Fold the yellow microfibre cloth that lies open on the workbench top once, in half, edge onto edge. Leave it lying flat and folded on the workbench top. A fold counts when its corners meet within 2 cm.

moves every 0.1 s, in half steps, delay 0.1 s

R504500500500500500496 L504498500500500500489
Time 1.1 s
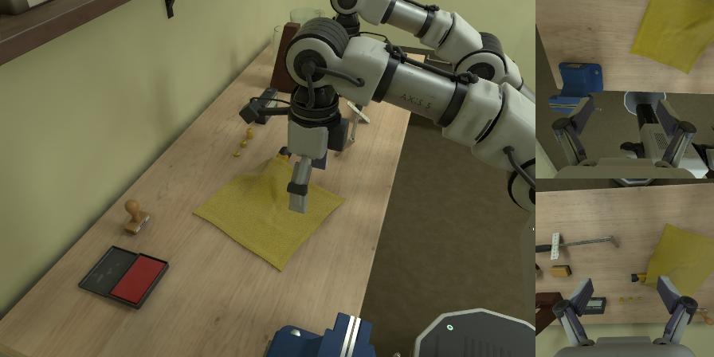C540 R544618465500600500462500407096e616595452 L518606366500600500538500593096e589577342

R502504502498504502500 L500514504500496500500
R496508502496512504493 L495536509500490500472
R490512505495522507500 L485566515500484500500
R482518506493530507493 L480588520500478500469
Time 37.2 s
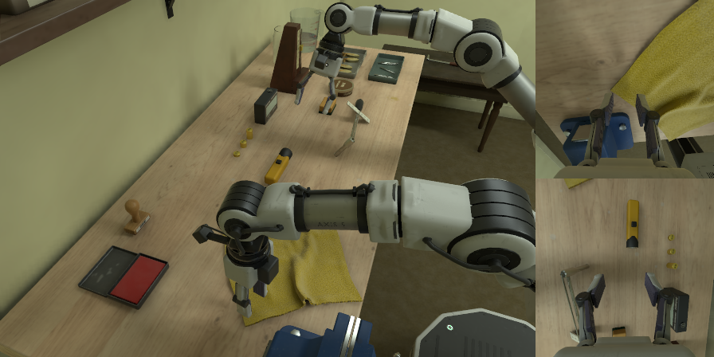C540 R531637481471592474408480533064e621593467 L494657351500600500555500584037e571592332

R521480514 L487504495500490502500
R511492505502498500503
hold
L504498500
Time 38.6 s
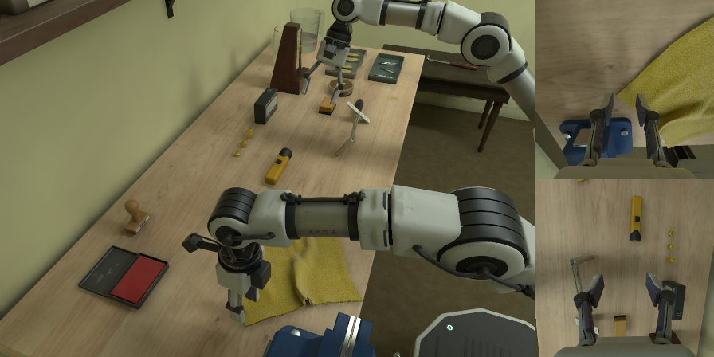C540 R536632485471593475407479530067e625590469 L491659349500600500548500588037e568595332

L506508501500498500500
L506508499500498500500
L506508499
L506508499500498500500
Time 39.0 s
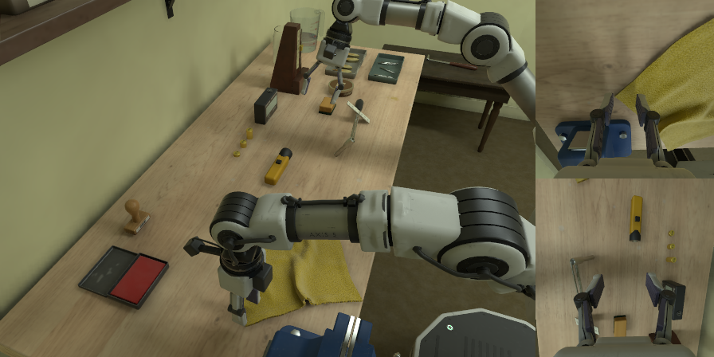C540 R536632485471593475407479530067e625590469 L492662349500600500546500589037e568595332

L506508499
L506508499500496500500
L506508499
L506508499
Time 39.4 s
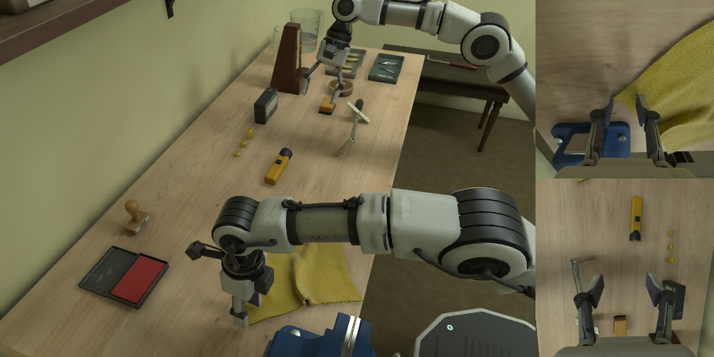C540 R536632485471593475407479530067e625590469 L492663349500600500545500589037e568595331

L506508499
L504508500500498502500
L504510500
L502510500
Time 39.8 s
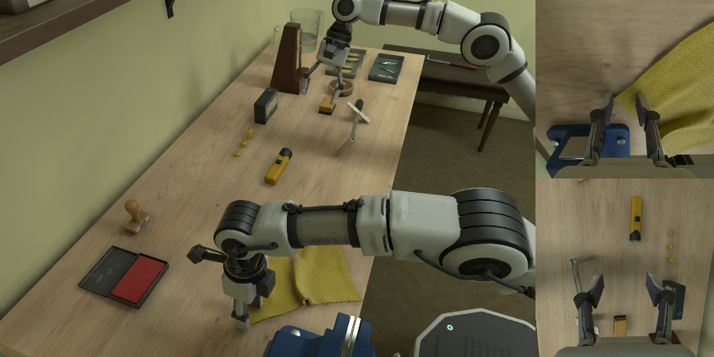C540 R536632485471593475407479530067e625590469 L493666349500600500544500590037e568595331

L502510500
L502510500
L502498500
hold
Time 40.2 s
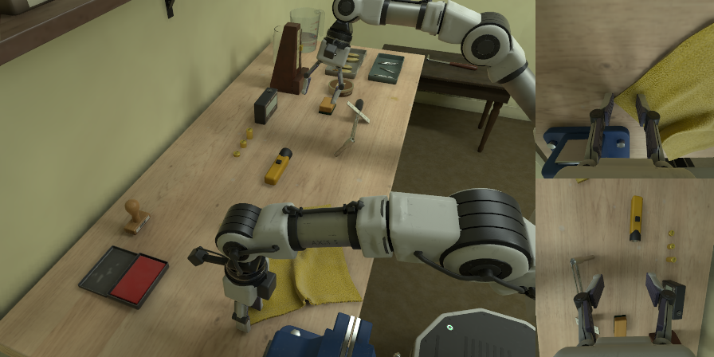C540 R536632485471592475407479530067e625590469 L493667349499600500543500590037e568595331

hold
hold
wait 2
L504500504500500500492
L507500509500500500490
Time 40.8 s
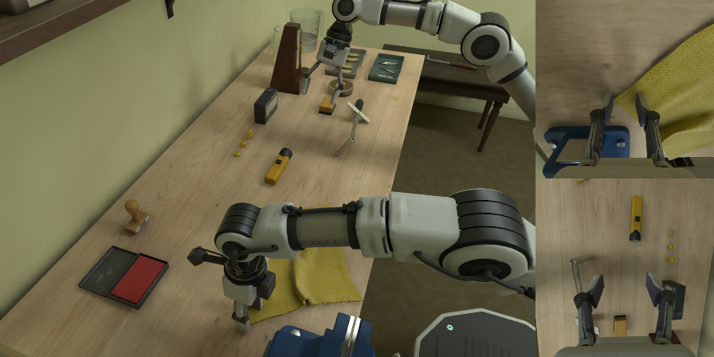C540 R536632485471593475407479530067e625590469 L493667349500600500543500590037e568595331

L509500511500500500490
L507500511
L507500509
L507500507
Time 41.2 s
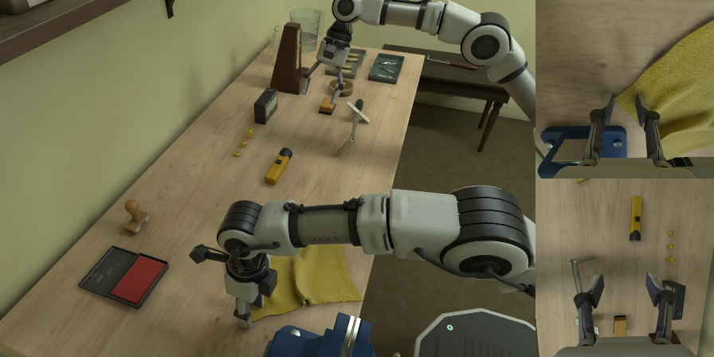C540 R536632485471593475407479530067e625590469 L493667351500600500543500590037e569595332

L507500507498500500490
L507502505498500500490
L505502506500500500490
L504500502500500500491
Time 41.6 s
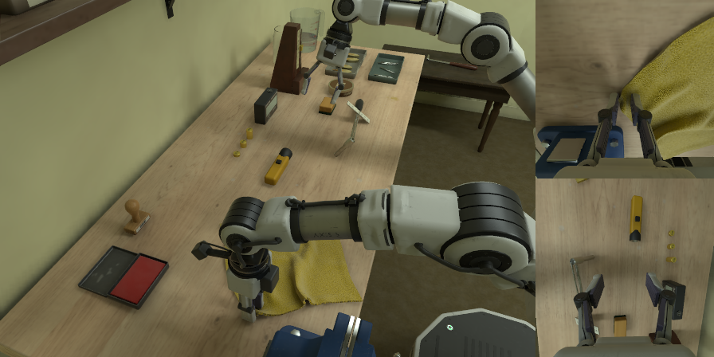C540 R536632485471593475407479530067e625590469 L494666352500600500543500590020e569594333

L502498500500500500493
L502494500
L502486500
L502478500
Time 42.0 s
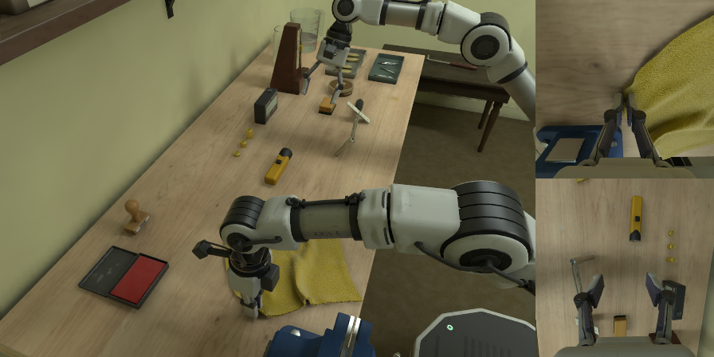C540 R536632485471593475407479530067e625590469 L494666353500600500543500590006e569594333

L502474496
L499474492
L499482492500500500490
hold
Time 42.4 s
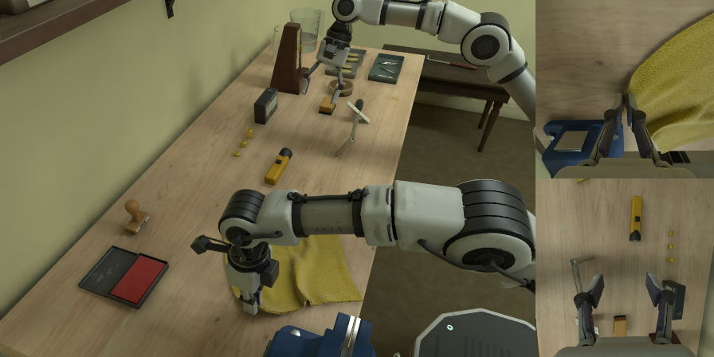C540 R536632485471593475407479530067e625590469 L494662352500600500543500590006e570593333

hold
hold
hold
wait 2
L486494499500506500500
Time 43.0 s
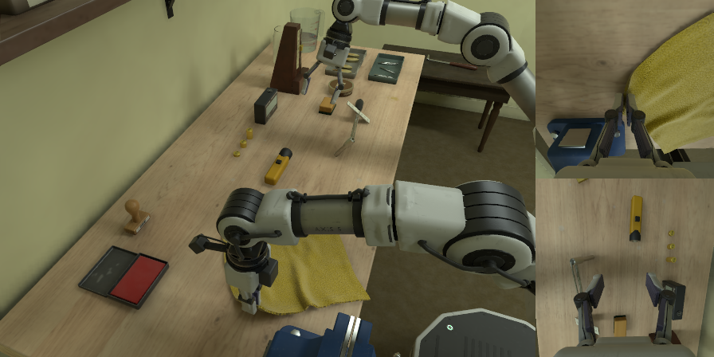C540 R536632485471593475407479530067e625590469 L494661352500600500543500590005e570593332

L468492497500510500500
L447490495500514500500
L439494494498516502500
L439496494497518506500
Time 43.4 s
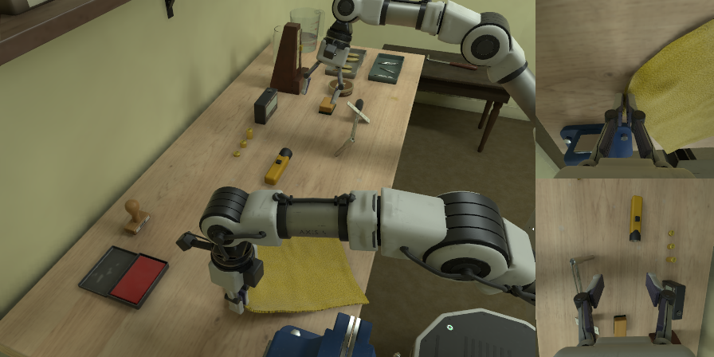C540 R536632485471593475407479530067e625590469 L486660351501600500549500587005e565599334

L443500496495518513500
L453500497494516519500
L464502498492512521500
L476502498492508519500
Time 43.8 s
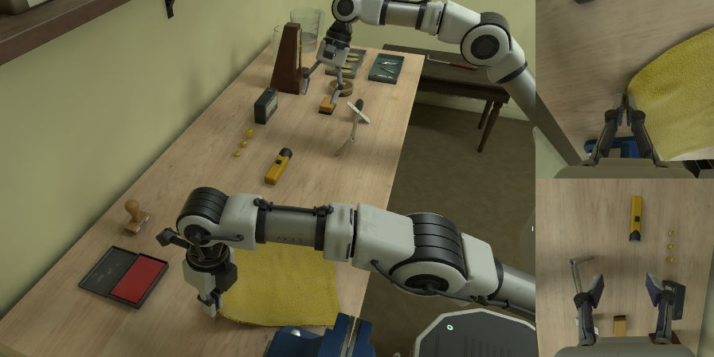C540 R536632485471593475407479530067e625590469 L475660350493600497559507581005e558612338

L484502498491506515500
L492500499
L498498500498502504500
hold
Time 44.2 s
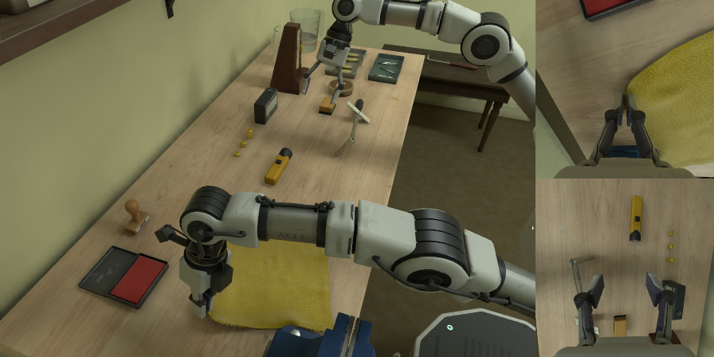C540 R536632485471593475407479530067e625590469 L472661350485599493560515578005e558611339

hold
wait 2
L506500499
hold
hold
